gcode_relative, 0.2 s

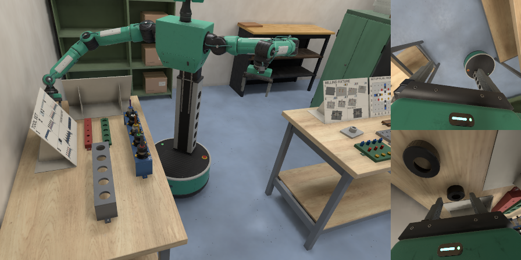R 613 -632 44, 38 33 -86, -65 76 1, 68. L 437 547 424, 0 0 -100, 0 -100 0, 110. Base. Camera 1658 649 960, -79 -25 -56, -36 93 9

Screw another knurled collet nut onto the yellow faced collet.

T1 G91 G1 X0.6 Y5.2 Z-6.3
